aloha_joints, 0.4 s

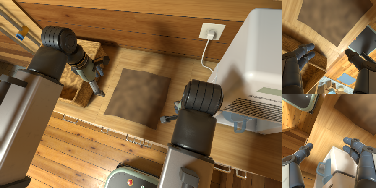R joints 2 95 139 0 -95 -34, 607 -191 186, 0 0 -100, 85 52 0, 75, tips 0 -49 146, 12 43 146, -12 43 146. L joints -1 97 202 0 -97 33, 668 160 209, 0 0 -100, -85 -52 0, 76, tips 0 50 146, 12 -43 147, -12 -43 147. Torso joints 672. Camera 494 -148 705, 31 24 -92, 29 -94 -15
[-0.018, 1.687, 0.202, -0.003, -1.686, 0.569, 0.60, 0.000, 0.050, 0.146, 0.012, -0.043, 0.147, -0.012, -0.043, 0.147, 0.036, 1.659, 0.139, -0.004, -1.660, -0.586, 0.59, 0.000, -0.049, 0.146, 0.012, 0.043, 0.146, -0.012, 0.043, 0.146, 0.672]

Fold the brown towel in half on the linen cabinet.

[-0.024, 1.584, 0.213, -0.004, -1.584, 0.043, 0.54, 0.000, 0.045, 0.146, 0.012, -0.044, 0.147, -0.012, -0.044, 0.147, -0.092, 1.566, 0.169, -0.003, -1.563, 0.072, 0.56, 0.000, -0.045, 0.146, 0.012, 0.043, 0.147, -0.012, 0.043, 0.147, 0.672]
